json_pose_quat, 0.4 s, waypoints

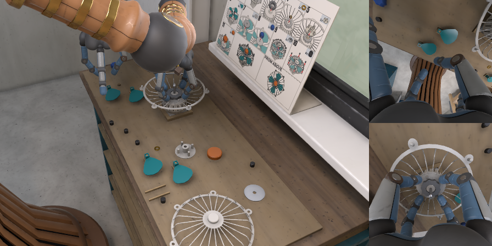R 632 38 98, 0 -1 -100, -47 88 -1, 65, tips 0 -43 179, 43 0 179, 0 42 179, -43 0 179. L 444 189 139, 0 0 -100, 95 -32 0, 30, tips 0 25 179, 146 0 157, 0 -25 179, -146 0 157. Base. Camera 230 -881 819, 33 68 -65, 90 -43 0
{"right": {"position": [0.632, 0.038, 0.098], "rotation": [0.001, -0.244, 0.970, -0.004], "gripper": 0.065, "thumb": [0.000, -0.043, 0.179], "index": [0.043, 0.000, 0.179], "middle": [0.000, 0.042, 0.179], "ring": [-0.043, 0.000, 0.179]}, "left": {"position": [0.444, 0.189, 0.139], "rotation": [0.000, -0.812, -0.584, 0.002], "gripper": 0.030, "thumb": [0.000, 0.025, 0.179], "index": [0.146, 0.000, 0.157], "middle": [0.000, -0.025, 0.179], "ring": [-0.146, 0.000, 0.157]}, "base": [0.000, 0.000, 0.000]}

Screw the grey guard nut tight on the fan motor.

{"right": {"position": [0.631, 0.039, 0.099], "rotation": [0.003, -0.588, 0.809, -0.001], "thumb": [0.000, -0.043, 0.178], "middle": [0.000, 0.043, 0.179]}, "left": {"thumb": [0.000, 0.025, 0.178], "index": [0.147, 0.000, 0.157], "ring": [-0.146, 0.000, 0.158]}}
